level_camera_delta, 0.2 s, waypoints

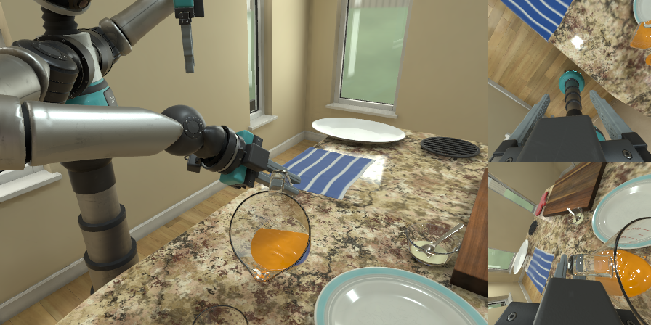R 73 289 526, 72 59 36, -22 69 -68, 10. L -127 123 805, 0 100 0, 12 0 -99, 80. Camera 488, -1 42 91, 100 3 0

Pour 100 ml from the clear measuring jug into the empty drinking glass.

R518504533487490504490 L500500500
